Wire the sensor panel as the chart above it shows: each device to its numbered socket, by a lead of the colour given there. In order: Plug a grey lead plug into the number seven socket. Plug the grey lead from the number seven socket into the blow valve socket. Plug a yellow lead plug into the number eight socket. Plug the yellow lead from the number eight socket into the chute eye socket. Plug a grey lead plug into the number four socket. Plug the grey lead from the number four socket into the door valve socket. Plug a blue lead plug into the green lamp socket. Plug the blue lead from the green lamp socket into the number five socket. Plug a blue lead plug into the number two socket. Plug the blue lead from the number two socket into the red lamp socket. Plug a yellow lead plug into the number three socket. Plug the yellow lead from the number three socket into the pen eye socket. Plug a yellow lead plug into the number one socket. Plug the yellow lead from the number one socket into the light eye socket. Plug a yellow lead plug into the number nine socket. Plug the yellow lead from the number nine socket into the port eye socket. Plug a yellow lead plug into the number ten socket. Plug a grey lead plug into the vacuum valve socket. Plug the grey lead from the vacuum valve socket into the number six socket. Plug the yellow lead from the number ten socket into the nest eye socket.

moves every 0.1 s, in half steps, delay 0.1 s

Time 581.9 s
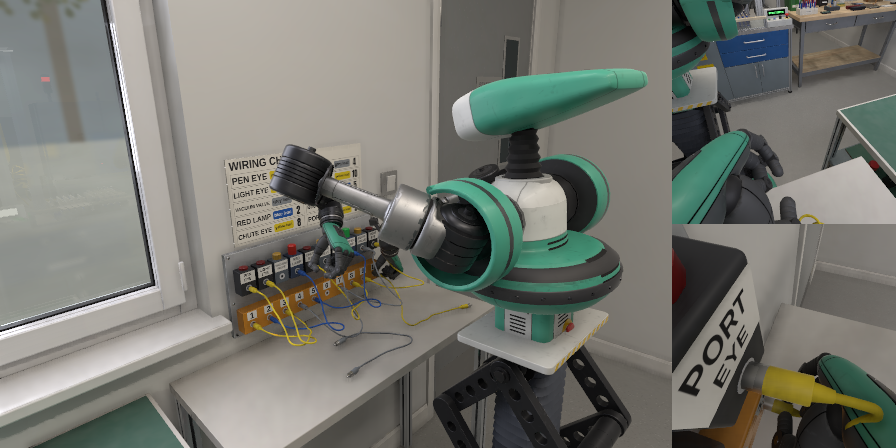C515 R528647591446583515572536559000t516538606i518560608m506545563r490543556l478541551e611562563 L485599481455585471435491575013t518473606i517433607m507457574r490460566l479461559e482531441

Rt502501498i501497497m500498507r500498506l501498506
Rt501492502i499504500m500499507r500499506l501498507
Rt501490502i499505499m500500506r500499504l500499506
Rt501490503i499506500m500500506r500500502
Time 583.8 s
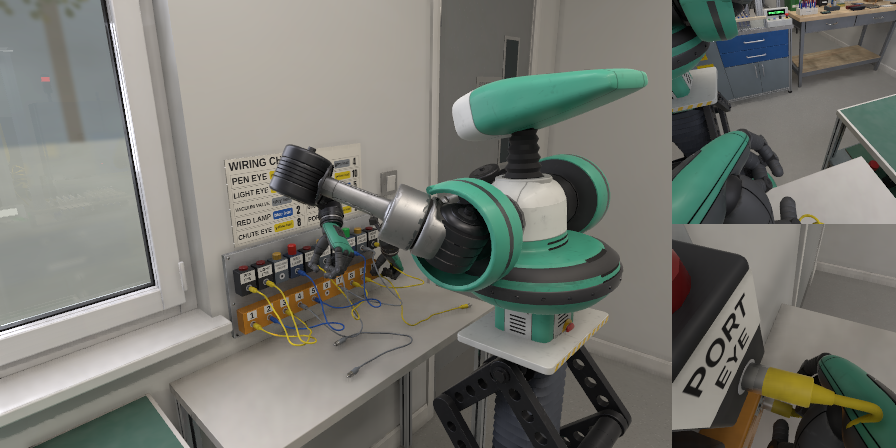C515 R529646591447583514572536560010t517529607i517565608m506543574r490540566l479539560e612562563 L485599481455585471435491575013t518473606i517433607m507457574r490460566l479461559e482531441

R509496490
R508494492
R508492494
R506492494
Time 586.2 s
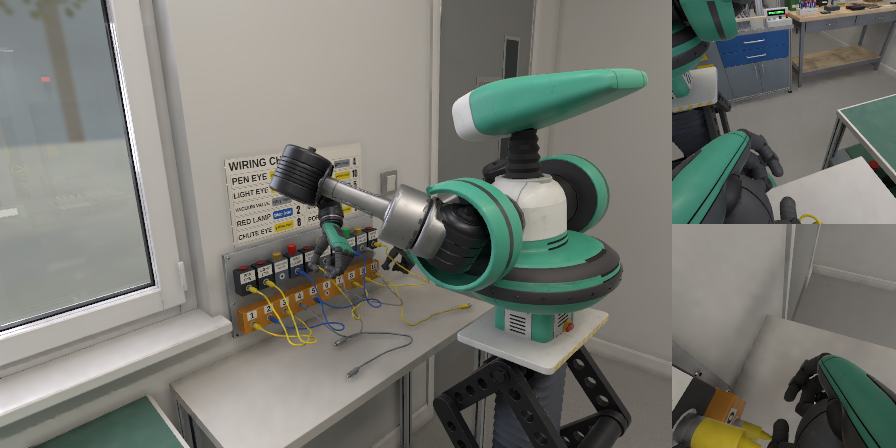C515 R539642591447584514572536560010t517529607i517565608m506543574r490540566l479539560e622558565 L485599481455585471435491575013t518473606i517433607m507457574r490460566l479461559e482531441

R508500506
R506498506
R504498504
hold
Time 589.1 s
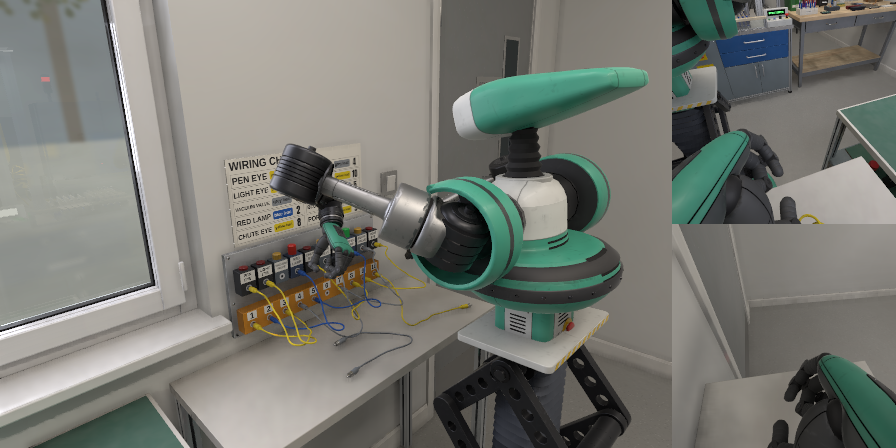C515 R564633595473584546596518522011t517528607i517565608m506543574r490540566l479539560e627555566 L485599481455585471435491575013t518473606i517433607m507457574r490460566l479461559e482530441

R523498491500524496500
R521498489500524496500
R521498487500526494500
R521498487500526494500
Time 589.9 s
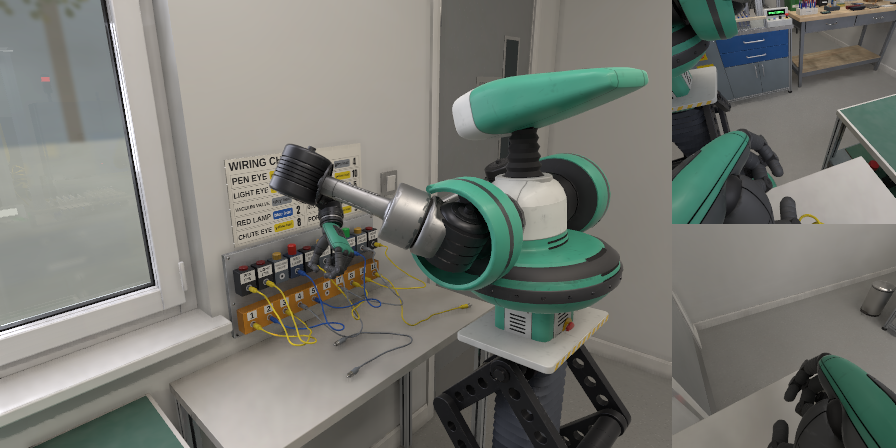C515 R574633591498585553598511486011t517528607i517565608m506543574r490540566l479539560e624557565 L485599481455585471435491575013t518473606i517433607m507457574r490460566l479461559e482530441

R517500485500526494500e484494499
R515500485500526496500e482486499
R517500485500524496500e490492499
R519500483498524498500e498500500
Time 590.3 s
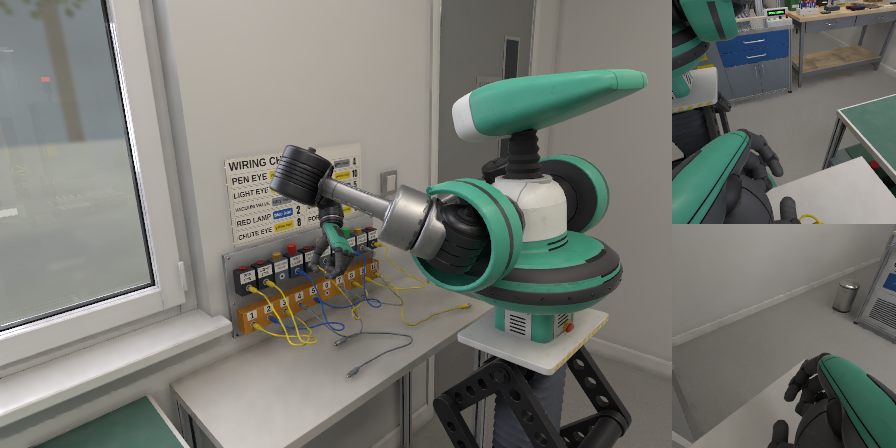C515 R578633587511584553595508468011t517528607i517565608m506543574r490540566l479539560e622557565 L485599481455585471435491575013t518473606i517433607m507457574r490460566l479461559e482531441

R519504481498526498500e496498500
R519508483498526498500e494494498
R519510483498524498500e496500500
R519512481498524498500
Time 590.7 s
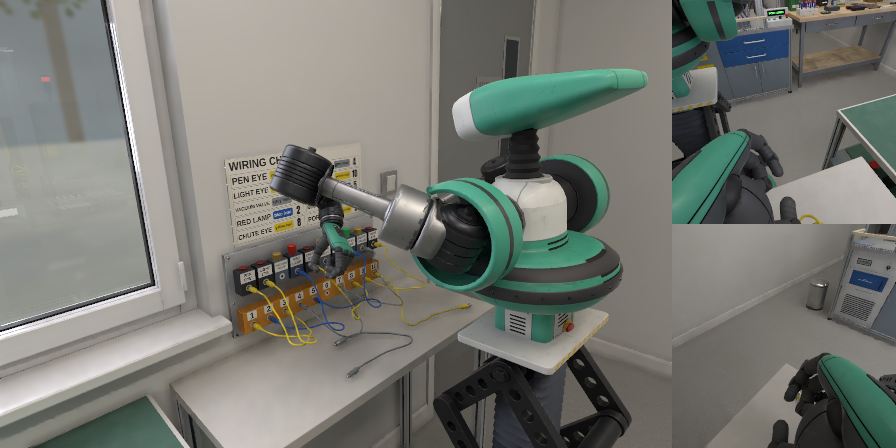C515 R583634583522585549587506451011t517528607i517565608m506543574r490540566l479539560e621556565 L485598481455585471435491575013t518473606i517433607m507457574r490460566l479461559e482531441

R521520479496526498500
R521518481498526498500
R521520481498526498500
R519520481498524498500
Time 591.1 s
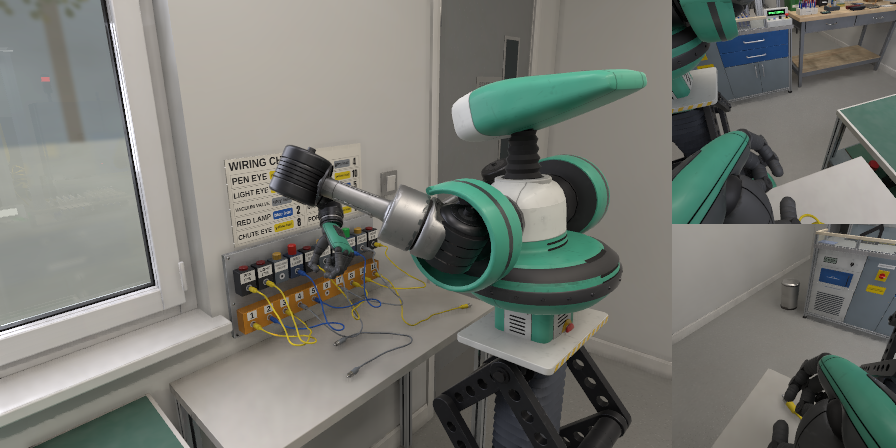C515 R588638579532585543576504436011t517528607i517565608m506543574r490540566l479539560e622558565 L485598481455585471435491575013t518473606i517433607m507457574r490460566l479461559e482531440

R517522481498524498500
R517526481498526498500
R517526485498526500500
R517524487498524500500
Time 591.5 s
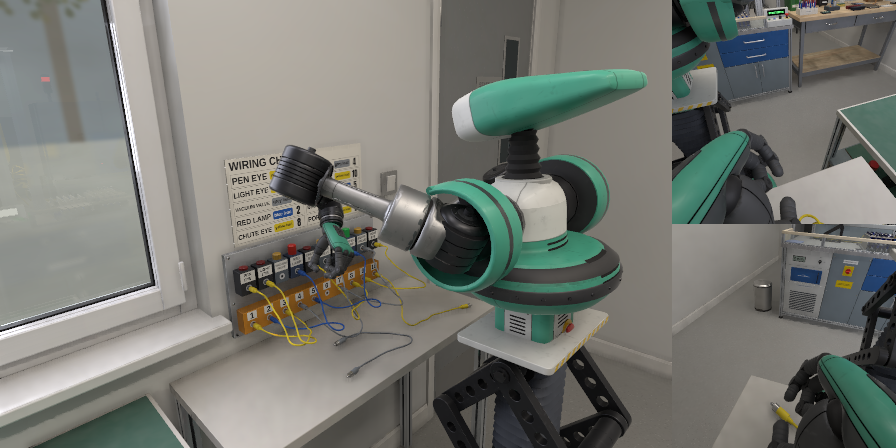C515 R592643574541585534563502422011t517528607i517565608m506543574r490540566l479539560e623562565 L485599481455585471435491575013t518473606i517433607m507457574r490460566l479461559e482531440

R515522487498524498500
R515524485498524498500
R513526487500518500500
R513528489500514500500
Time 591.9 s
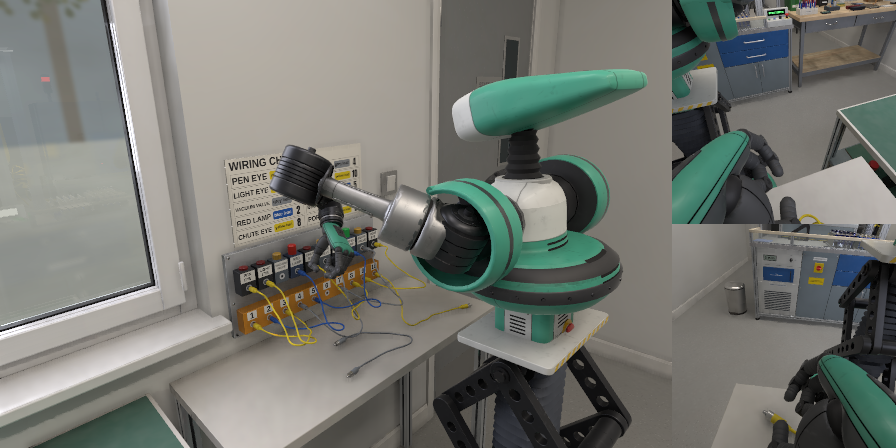C515 R595649571547585526548500412011t517528607i517565608m506543574r490540566l479539560e625566565 L485599481455585471435491575013t518473606i517433607m507457574r490460566l479461559e482531441

R513530489500512500500
R511532491500512500500
R508532492500510502500
R508528492500508502500
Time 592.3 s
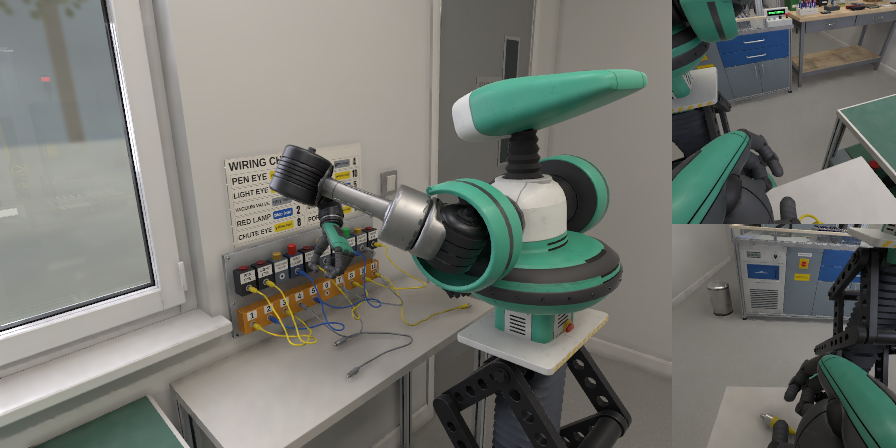C515 R598656569549584522540500408011t517528607i517565608m506543574r490540566l479539560e626569565 L485599481455585471435491575013t518473606i517433607m507457574r490460566l479461559e482531441

R508524494500508500500
R506520496500506500500
R504514496500504500500
R502510498
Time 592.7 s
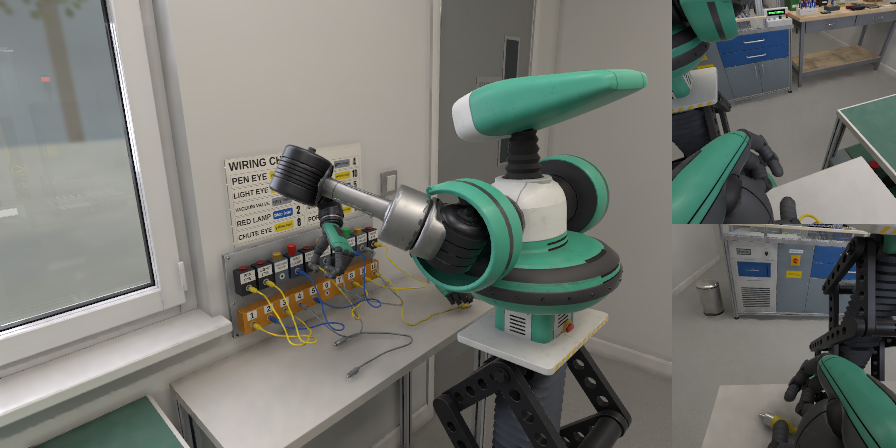C515 R599661568550585519535500406011t517528607i517565608m506543574r490540566l479539560e627572564 L485599481455585471435491575013t518473606i517433607m507457574r490460566l479461559e482531441

R502506500500502500500
hold
hold
hold
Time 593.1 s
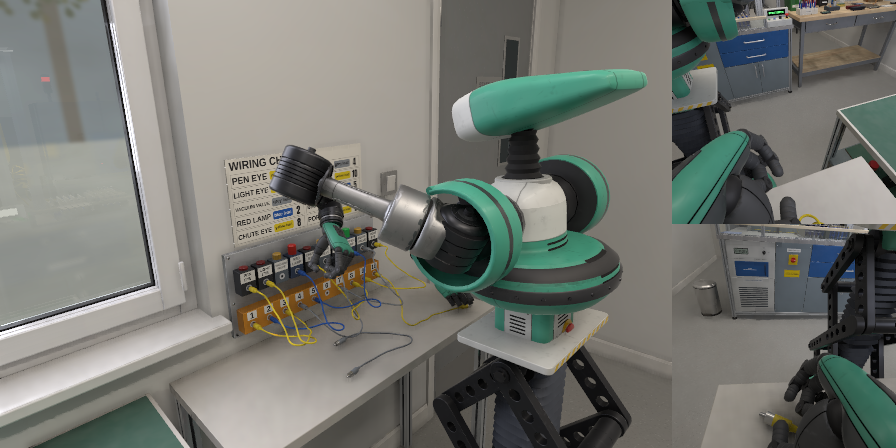C515 R599662568550584518534500406011t517528607i517565608m506543574r490540566l479539560e626573564 L485599481455585471435491575013t518473606i517433607m507457574r490460566l479461559e482531441

L502504500
L504508500
L508512500
L510516499
L512522499498500498500
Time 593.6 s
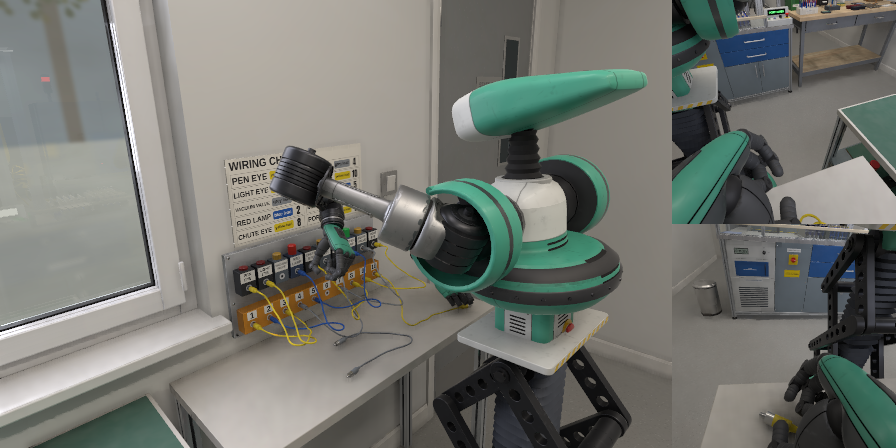C515 R599662568550584518534500406011t517528607i517565608m506543574r490540566l479539560e626573564 L486600481455585471435491575013t518473606i517433607m507457574r490460566l479461559e482531441

L514526499
L516532501498498498500
L518536501
L518538501498498498500
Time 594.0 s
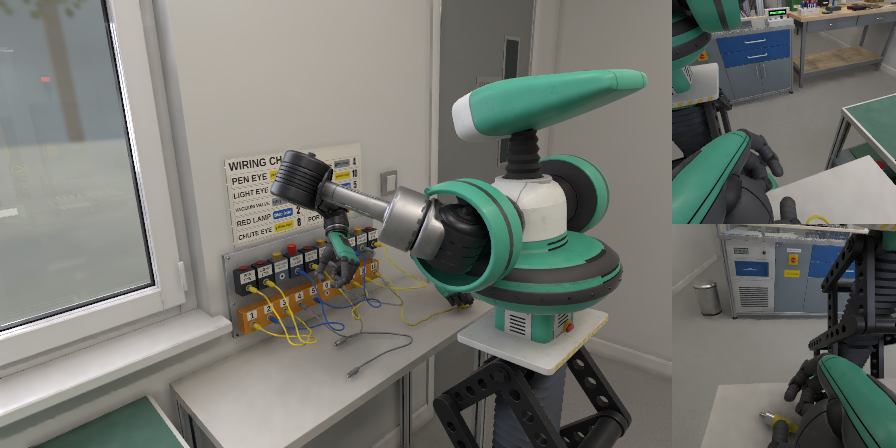C515 R599662568550584518534500406011t517528607i517565608m506543574r490540566l479539560e626573564 L489606481456585470434493575013t518473606i517433607m507457574r490460566l479461559e482534443

L518536501
L518536501
L518536499498498498500
L516536501
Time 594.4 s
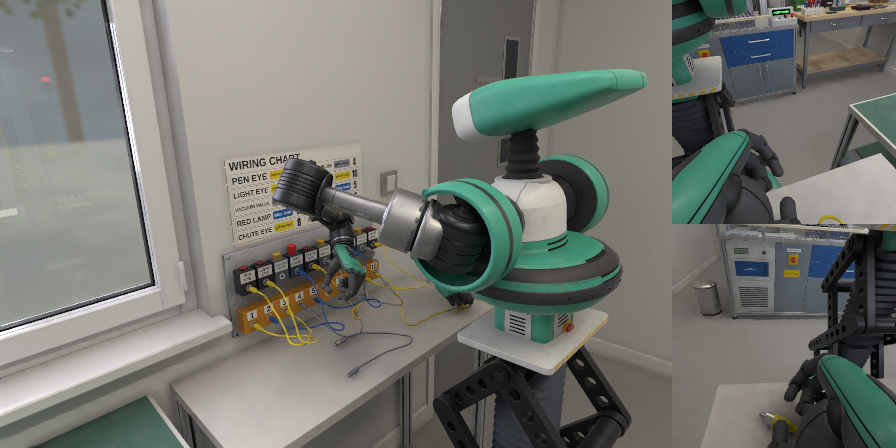C515 R599662568550584518534500406011t517528607i517565608m506543574r490540566l479539560e626573564 L493614482457585468433494574013t518473606i517433607m507457574r490460566l479461559e482538447

L514538501
L514538501500500498500
L514538501498500496500
L514538501e505516518
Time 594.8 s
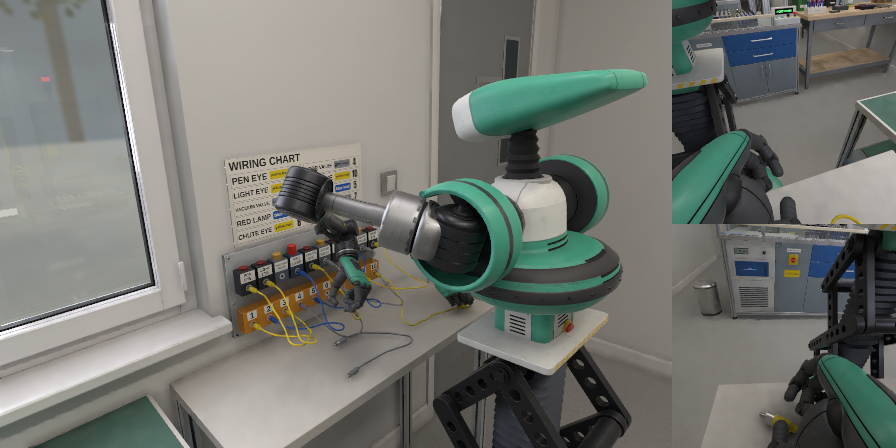C515 R599662568550584518534500406011t517528607i517565608m506543574r490540566l479539560e626573564 L496622482459585467433496574013t518473606i517433607m507457574r490460566l479461559e482542450

L514538501500498498500
L514538501498498498500
L512538503
L508538504
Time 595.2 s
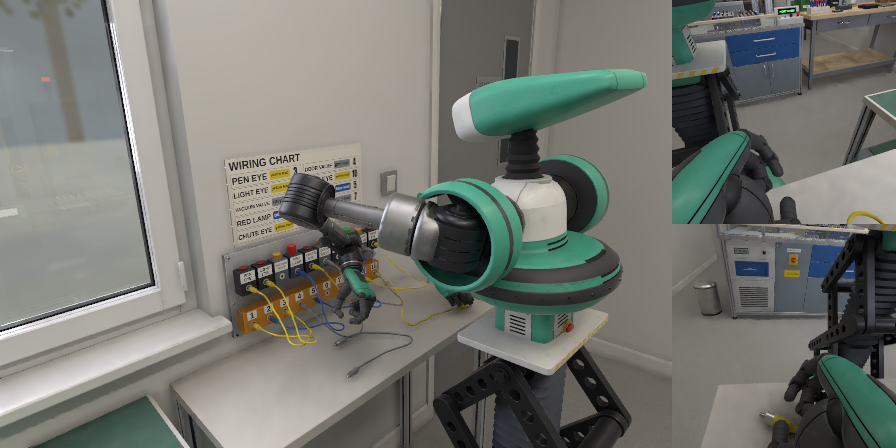C515 R599662568550584518534500406011t517528607i517565608m506543574r490540566l479539560e626573564 L500631482461585465432499573013t518473606i517433607m507457574r490460566l479461559e483547454

L508538504500498498500
L508538502
L508540500
L506540502500500500500
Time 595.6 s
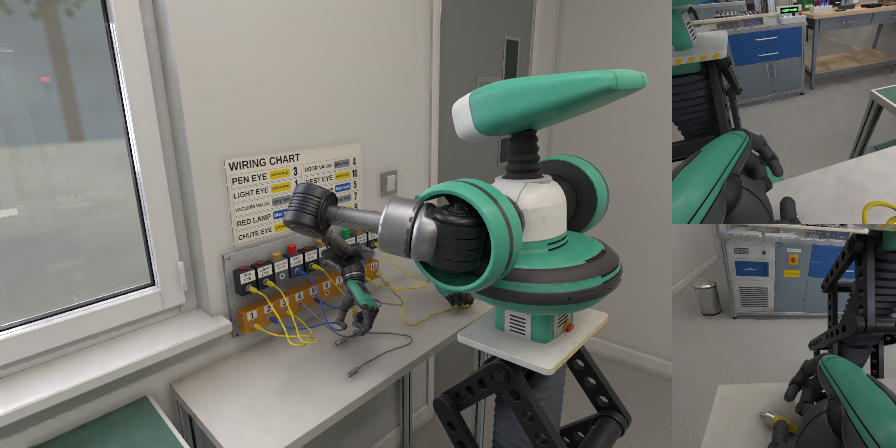C515 R599662568550585518534500406011t517528607i517565608m506543574r490540566l479539560e626573564 L501639483462585464431500572013t518473606i517433607m507457574r490460566l479461559e484552458

L506538500500498500500
L506538500
L504540502
L504540502
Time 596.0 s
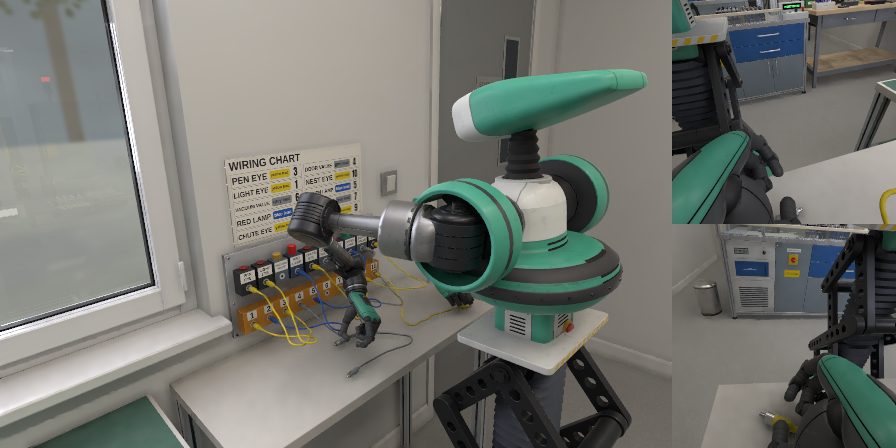C515 R599662568550585518534500406011t517528607i517565608m506543574r490540566l479539560e626573564 L503648483462585463430500572013t518473606i517433607m507457574r490460566l479461559e486558460

L504538502500498500500e504540500
L504536502
L502532500
L502526500
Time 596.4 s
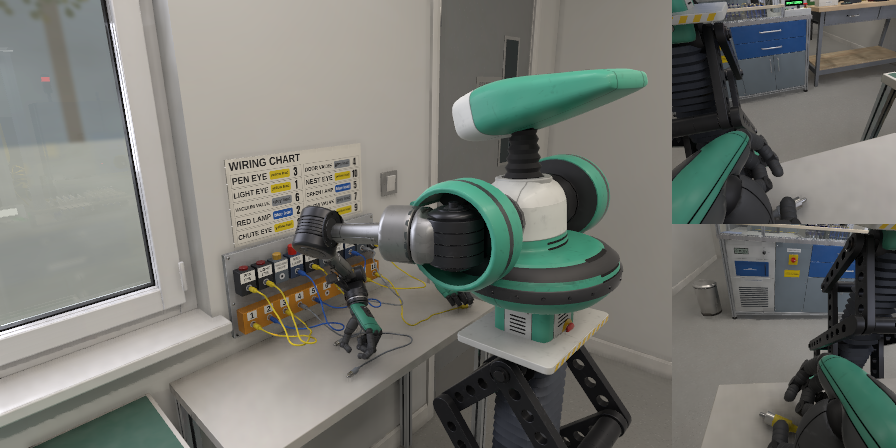C515 R599662568550585518534500406011t517528607i517565608m506543574r490540566l479539560e626573564 L503656484463585463430500571013t518473606i517433607m507457574r490460566l479461559e487565461

L502520502
L502516502
L502512502
hold
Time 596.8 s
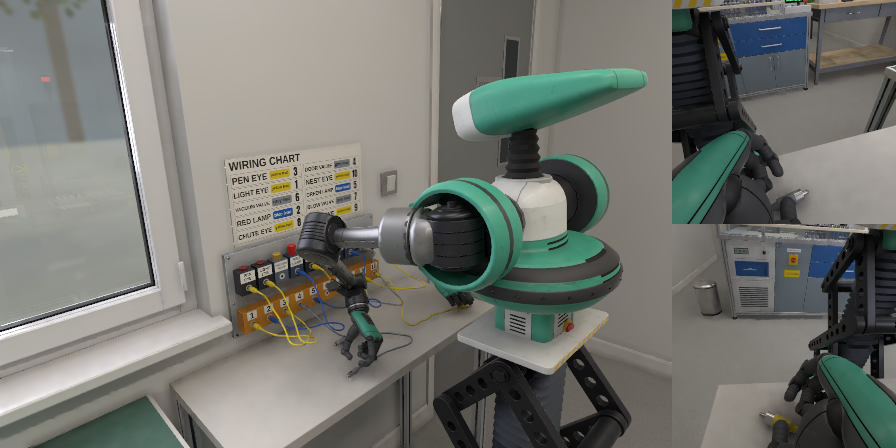C515 R599662568550584518534500406011t517528607i517565608m506543574r490540566l479539560e626573564 L504661484463585463430500571013t518473606i517433607m507457574r490460566l479461559e488569463

hold
hold
hold
L500502500500498500500
L498504500
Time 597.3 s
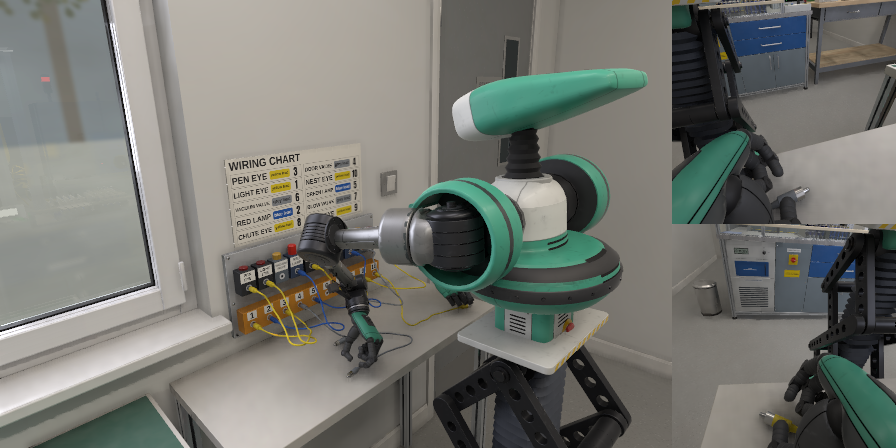C515 R599662568550584518534500406011t517528607i517565608m506543574r490540566l479539560e626573564 L504662484463585463430500571013t518473606i517433607m507457574r490460566l479461559e489569463

L498506498
L498506498
L500508500
L500510500
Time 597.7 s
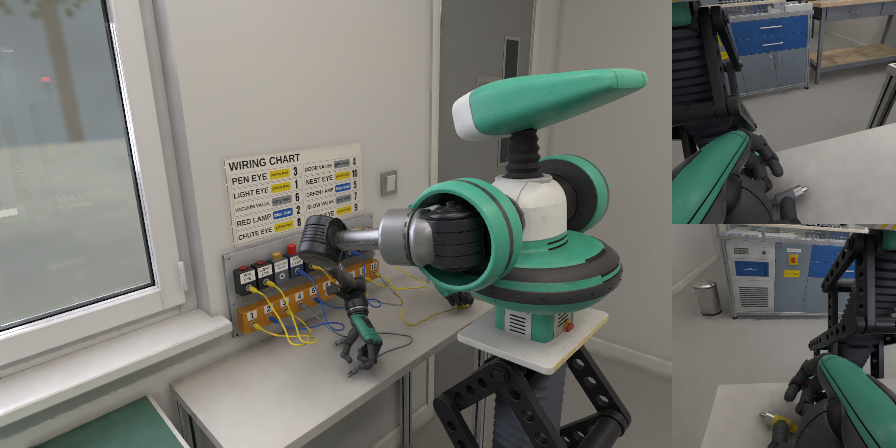C515 R599662568550584518534500406011t517528607i517565608m506543574r490540566l479539560e626573564 L504663484463585463429500570013t518473606i517433607m507457574r490460566l479461559e489570463

L500512500
L500510500
L500510500
L500510500502500500500
